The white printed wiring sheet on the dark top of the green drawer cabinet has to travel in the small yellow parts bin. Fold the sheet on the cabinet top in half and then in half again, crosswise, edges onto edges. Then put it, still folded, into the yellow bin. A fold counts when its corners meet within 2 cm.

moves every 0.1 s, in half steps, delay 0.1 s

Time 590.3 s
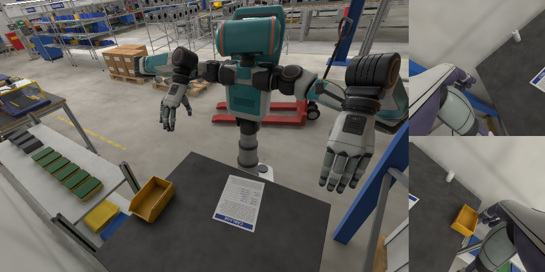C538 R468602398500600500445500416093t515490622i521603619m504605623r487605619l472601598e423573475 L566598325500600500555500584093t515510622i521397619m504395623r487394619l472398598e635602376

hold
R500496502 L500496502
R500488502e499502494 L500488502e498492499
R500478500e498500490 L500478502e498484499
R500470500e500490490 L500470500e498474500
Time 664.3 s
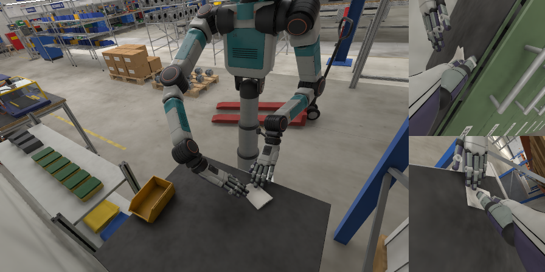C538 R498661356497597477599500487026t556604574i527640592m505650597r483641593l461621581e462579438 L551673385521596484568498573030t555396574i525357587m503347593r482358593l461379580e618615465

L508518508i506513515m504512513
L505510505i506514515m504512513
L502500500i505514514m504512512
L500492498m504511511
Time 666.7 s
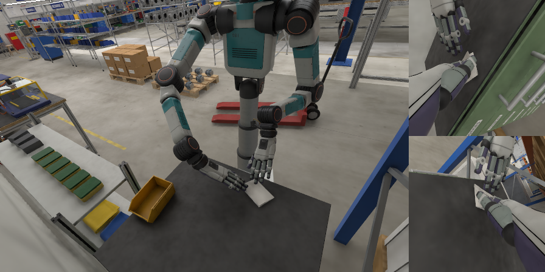C538 R498664363498597477600500490026t556604574i527640592m505650597r483641593l461621581e457580442 L550662385533594493563483576027t555396574i527359591m504350597r482358593l461379580e613618457

R500524502 L501528504
R500526502 L504526507
R500524502 L508524506
R500522500 L510522508
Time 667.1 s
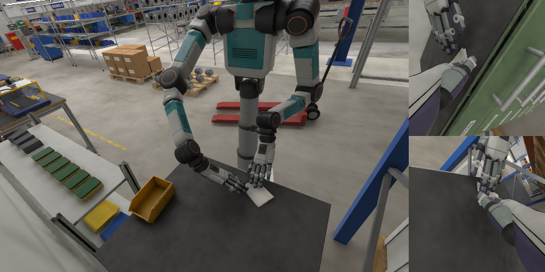C538 R499668363498597477599499490026t556604574i527640592m505650597r483641593l461621581e460583442 L550668385533594493563484576028t555396574i526358590m504350596r482358593l461379580e613618458

R500520500 L510520508m502502503
R496520499 L508518506i502504505m502503505
R494520499 Li503505507m503505507
R494518499 Li503507509m503506509
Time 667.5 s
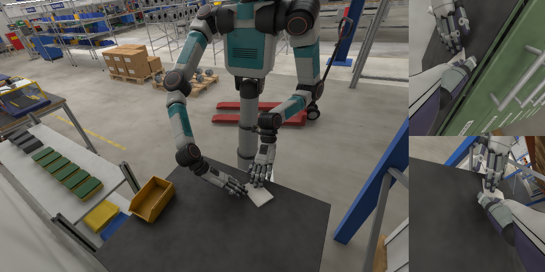C538 R498672363498597477599499490027t556604574i527641591m505650596r483641593l461621581e464586441 L550670386531595491563487577031t555396574i525355585m502346591r482358593l461379580e615617460

R494518499i501497503m500498503 L504508501i504509511m503507509
Ri501496505 L499494496i504510511m504508510
Ri501494507m500495506 L496480493i504510511
R498510500i501493509m500494507 L492480492i502509509m503507508e491508469
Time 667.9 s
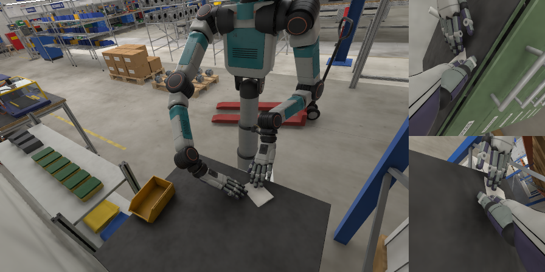C538 R498674363501597477599497490030t556604574i526644587m504653592r483641593l461621581e466587441 L550669385531595491563487577028t555396574i527358590m504349595r482358593l461379580e614617460

Ri501493510m500494507 L488486491i501505505m501504504e494506466
Ri502492510m501494508 L488498491i500502502m499498497
Ri502492510m501494508 L490512494i499495496m498495495
Ri502491510m501493508 L498520500i498494494
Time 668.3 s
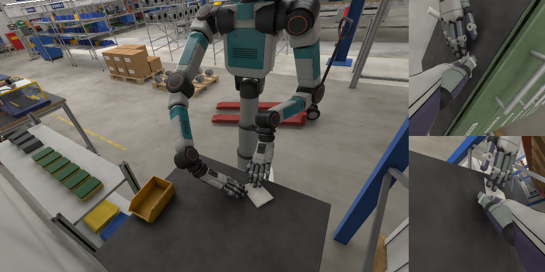C538 R498674363502597476599496490029t556604574i526643588m504652594r483641593l461621581e466587441 L548666384533594493563484576021t555396574i529367599m506355602r482358593l461379580e613618455

Ri502491510m502495506 L505526505i499494494
Ri503491510m502494506 L508526506i500497496m499500500
R494512501 L507524504i501500500m501500500
R500498502i504491510m503494506e486484495 Li502500500
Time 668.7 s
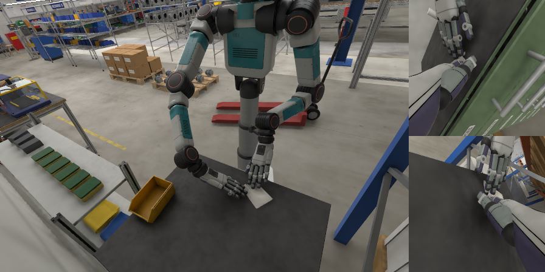C538 R498674362502597476599496490027t556604574i525641591m503650597r483641593l461621581e466587441 L548669385531595491563486576028t555396574i525358590m503348594r482358593l461379580e614618456

R504486501e475476498 Li503503504m502503504
R507482503m503497503 Li504503505m502504505
R510486506 Lm502505507
R510500506i502499500m500504497 L506512501i505504506m502507508
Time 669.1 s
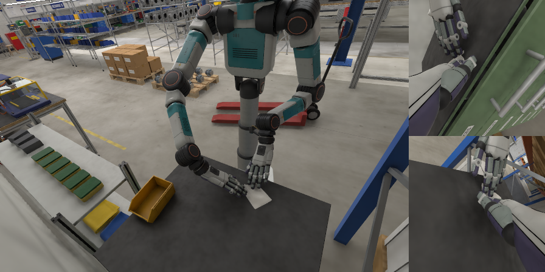C538 R499671363499597477599498489020t556604574i527634599m506645602r483641593l461621581e462584441 L548670385530595490563488576030t555396574i524356587m503346591r482358593l461379580e614618457

R510514506i501502498m499505495 Li505505507m503508509
R505522503i501504496 Li505506507m503509510
R500528502500498502500i502504496m499502498 Li505506507m503509509
R500526502i503502498m499501498 Li505506507m503508509
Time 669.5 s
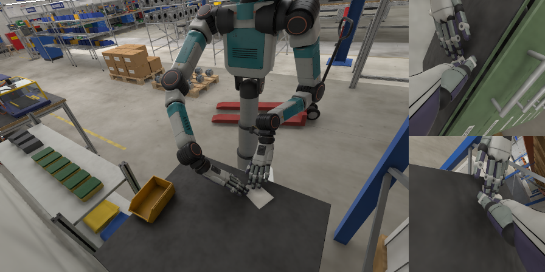C538 R500671364499597476599498490024t556604574i526637596m505649598r483641593l461621581e462585442 L548670385530595490563488577029t555396574i525357589m503348594r482358593l461379580e614618457

R500524502i504500500m499501499 Li506506507m503508509
Ri505498502 Lm504509510
Rm500498502 Li506506507
Ri506495505m500497503 Li506506508
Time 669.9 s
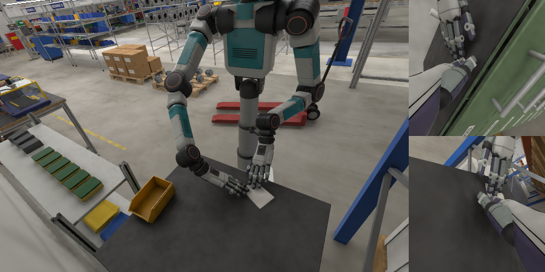C538 R499674364502597476599496490029t556604574i525643589m504653593r483641593l461621581e464587442 L548670384530595490563489577028t555396574i526358590m503350595r482358593l461379580e614618457

Ri506495506m500495505 Lm504508510
Ri506494507m500494506 Li506506507
Ri507494507m500494507 Li506507508
Ri507494508m500494508 Li506508508m504508509
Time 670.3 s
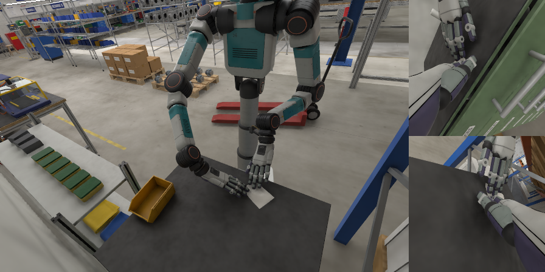C538 R500674364502597476599496490028t556604574i525642589m504652593r483641593l461621581e464587442 L548670384529595489563489577027t555396574i526359592m504350597r482358593l461379580e614618457

R502510500i507493508m500494508 Lm504508508
R506496499
R510482498i506493507m499494507 L505516505i507506506
R503468497 L500500500
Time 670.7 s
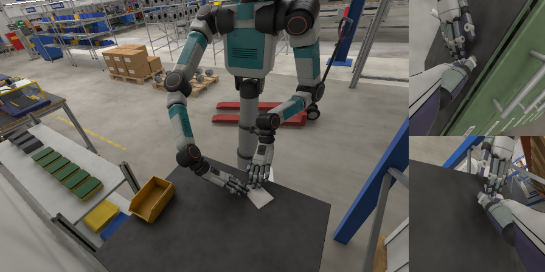C538 R500673364502597476599496490025t556604574i527639593m506649598r483641593l461621581e463586442 L548669384529595489563490577026t555396574i526360592m505351597r482358593l461379580e614618457

R493458489i503499501m498499502 L497482495
R489456463i498503497m500503497 L497468497
R492460442i495505495m500504495 L503460495i501502501m500502502
R500476457 L527464483i496496496m497495495
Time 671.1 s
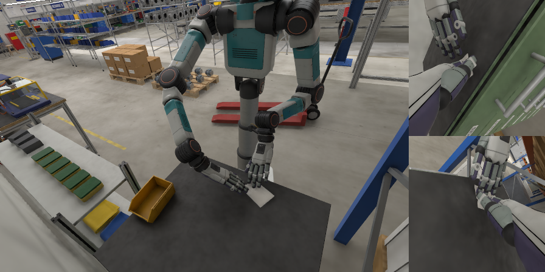C538 R499663359498597477600499490023t556604574i531637596m504647600r483641593l461621581e463580438 L547664384532594493563484576020t555396574i533365598m508358605r482358593l461379580e613619454

Rm500503497 L552478469502500500500i494495495m497493493
Ri499501499 L560502459497500507500m497494494
Rm500501498 L555520456491500514500i498498498
L534518471493500512500
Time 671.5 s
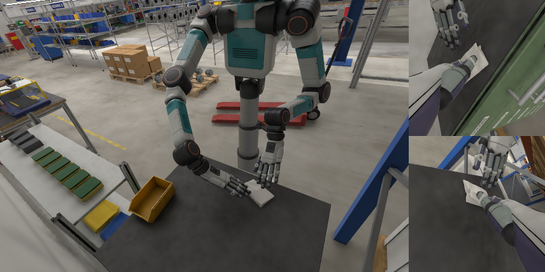C538 R499662355498597477600500490026t556604574i527640593m504650597r483641593l461621581e465580436 L556661377531595492563486576025t555396574i527361593m505351598r482358593l461379580e620616452

R500498500 L512506491i500499499m500499499
hold
hold
hold
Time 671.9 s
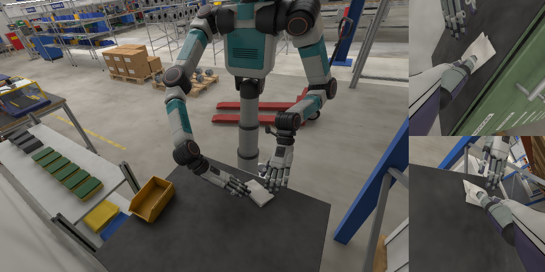C538 R499661355498597477600500490026t556604574i527640592m504651596r483641593l461621581e465580436 L560663373526596489564491577027t555396574i527360592m504350597r482358593l461379580e624614452

Lm500501500
R514506507500506500500e490496502 L491500514501496498500
R533516519500518500500 L470498540503492495500
R536522520500518500500 L458498557503488495500
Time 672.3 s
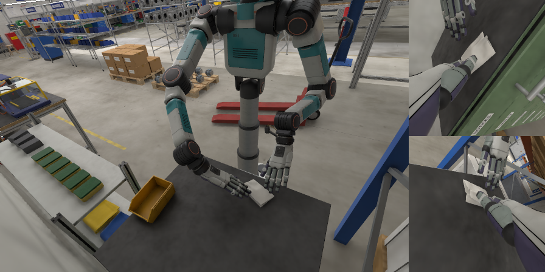C538 R500662355497597477599500488026t556604574i527640592m504651596r483641593l461621581e464579437 L560664375526596490563491577026t555396574i527360592m504351597r482358593l461379580e623614453

R520526514 L455498562503486495500m500500501e453512538
R507528504500502500500 L466498549503490495500e472506519
R502526500 L484498520m500499500
R500522500 L497506503
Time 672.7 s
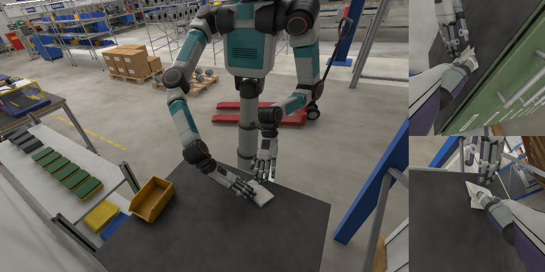C538 R505668358495597477598500480026t556604574i527640592m504651596r483641593l461621581e465583438 L551663387531595495555487582026t555396574i527360592m504351597r482358593l461379580e614617460

R500516500 L500518502e510498489
R498514500 L500524502e511498487
R496518501 L502524500e504500493
R494516501 L502524501e502498501
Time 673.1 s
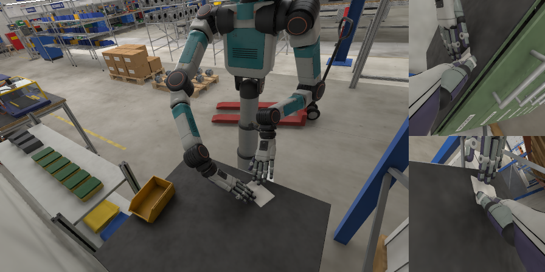C538 R505672358495597477598500480027t556604574i527641592m504651596r483641593l461621581e468584438 L551666387531595495555486582027t555396574i527360592m504350597r482358593l461379580e615617459

L506526509e504496507
Ri500496504 L509526512m500501501
Ri501496505m501498502 L509528512i501502503
Ri501495506 L509524510i502505506m502504505
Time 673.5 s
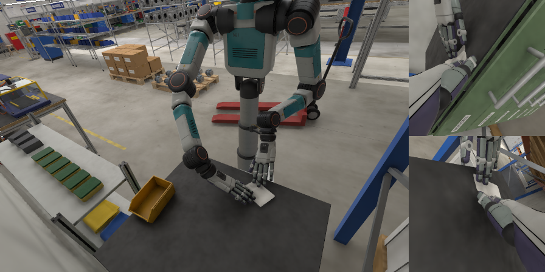C538 R504673358497597477598499480028t556604574i526643589m503652594r483641593l461621581e469586438 L551670388529595493555489583030t555396574i525356587m502347592r482358593l461379580e617616460

R498506500m502496504 Li503507509m503506508
Ri502494507 L502504500i504508510m504508510
Rm502496505 L498482492i505510512m505509511
Ri501494508m502496505 L496470491i505510512m504509511
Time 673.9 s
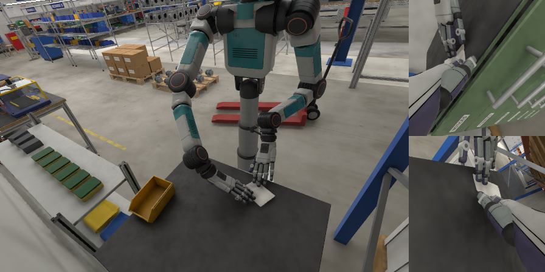C538 R505673358497597477598498480027t556604574i527642590m504651595r483641593l461621581e469586439 L551671388528596492555490583029t555396574i525357588m503347593r482358593l461379580e617616461

Ri501494508 L497470495i503507508m502507507
Rm501496505 L510476483i501504505m500502502
Ri501494507 L529488458i499498498m499497497
Ri501495506 L530504454i498495495m498495495
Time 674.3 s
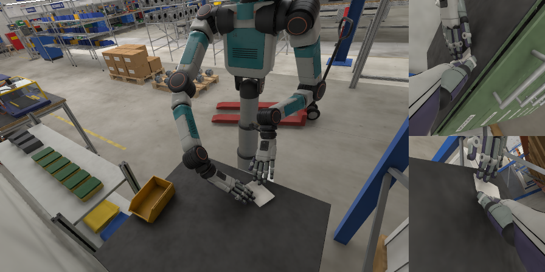C538 R505673358498597477598497480026t556604574i527641592m504650597r483641593l461621581e469586439 L553665385531595495555487582021t555396574i529366598m506355602r482358593l461379580e617616456

L517520475i498495494
Ri500494506 L506530499
Ri500493507 L504530509
Rm501497504 L507528511
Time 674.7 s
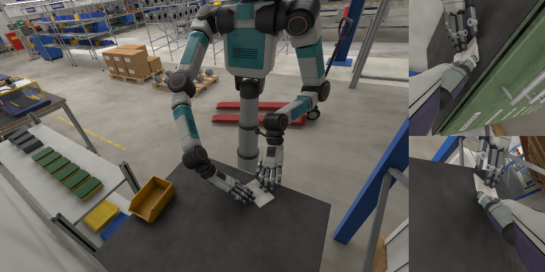C538 R505673358498597477598497480026t556604574i527641591m505650597r483641593l461621581e469586439 L556669380531595495555487582026t555396574i527360592m504350597r482358593l461379580e618616455

L509528510
L506524509i502504505m502503505
L506520507i503505508m503505507
L502504501i504506509m504507509
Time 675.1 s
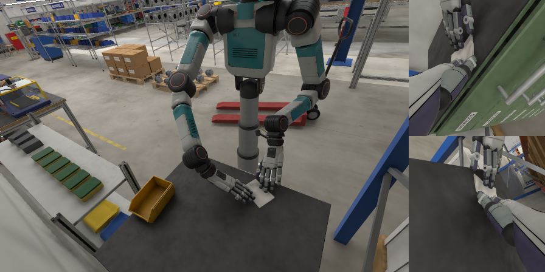C538 R505673358498597477598497480026t556604574i526640592m504649598r483641593l461621581e469586439 L556672382528596491555491583031t555396574i524355585m502346591r482358593l461379580e620615458

Rm502497502 L496482493i504508511
L495470489i504508511m504508510
L496470493i502506507
Ri501494507m501498503 L505478488i501502502m500501501
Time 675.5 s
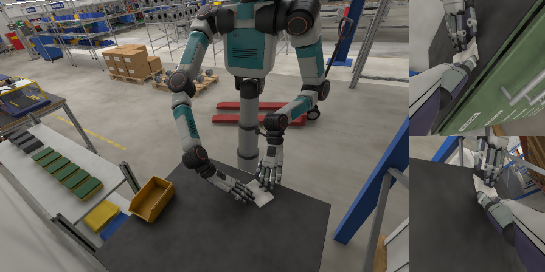C538 R505673358498597477598497480026t556604574i527640592m505649597r483641593l461621581e469586439 L556668380530595494555488583025t555396574i528361594m506352599r482358593l461379580e619616455

Rm501497504 L518488473i498498498m498497497
Rm501498503 L520502471i498496496m498496496
L511520485i498497496
L504532501
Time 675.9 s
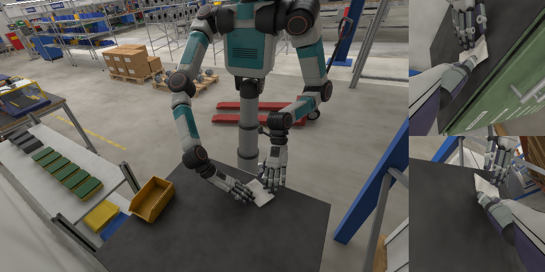C538 R505673358498597477598497480026t556604574i527640592m505649597r483641593l461621581e469586439 L559665376531595495555487582025t555396574i527362595m505351598r482358593l461379580e620616451

L504532509m500499499
Rm501498502 L507528511i501500500m500501500
L509528510
L506526509i503503504m502504504
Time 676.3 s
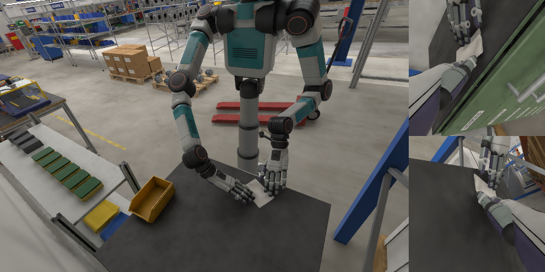C538 R505673358498597477598497480026t556604574i526640592m504649598r483641593l461621581e469586439 L559671377529595492555490583030t555396574i524356588m502347592r482358593l461379580e621615454

Rm501499502 Li504505506m503505507
Li506507508
Ri502494507 Li506508510m504507509
Rm501499501 Li507509511m505509511
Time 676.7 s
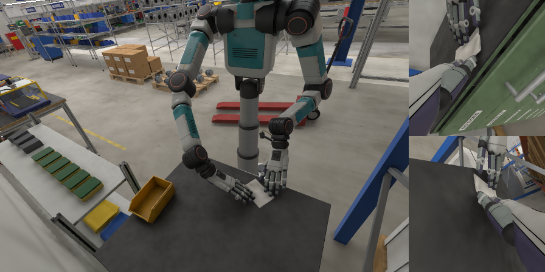C538 R505673358498597477598497480026t556604574i526640592m504650598r483641593l461621581e469586439 L560672377528596491555492583031t555396574i524355585m502346591r482358593l461379580e621615455

Rm501500500 Li507509511m505509512
Li507510512m505510512
Rm501500499 Li507511512m504510512
L506518509512500491500i506511513m504511512
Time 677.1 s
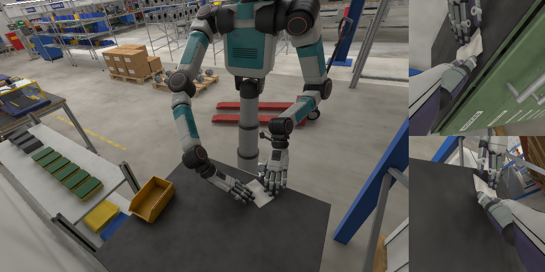C538 R504673358498597477598497480026t556604574i527640592m504650597r483641593l461621581e469586439 L560671377527596490555493583030t555396574i525357588m504347593r482358593l461379580e621615455

R500506500i502494507m501499501 L506518509i506512513m504511512
R502494500 L504514507i506512513m503511512
R504480499m500500501 L503508503i506512513m503511512
R499468496m499500500 L502506501i506512512m503511512
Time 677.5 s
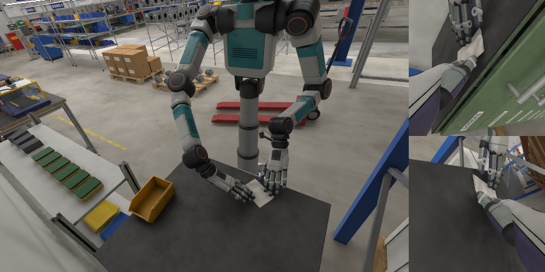C538 R505672358497597477598498480025t556604574i527639594m505649597r483641593l461621581e468585439 L559671376527596490555493583028t555396574i527358590m505349595r482358593l461379580e621615455

R490458492i501498501 L503506503i505511511
R480454484i499505494 L503510505
R473460482500500500500 Lm501507507
R485478489 Li503507506m500506506
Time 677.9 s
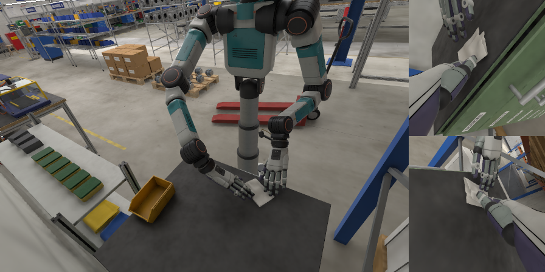C538 R502664356495597477598500480023t556604574i528636597m504649598r483641593l461621581e462580438 L559669376528596491555491583023t555396574i528363595m507353601r482358593l461379580e620615454

R497494497 Li503506506m500505505
Li503505505m499504504
Li503505505m499504503
Rt501500500i499500500 Li503504504m499504503
Rt514488507i499494507m500497504r500497503 Lm499503503
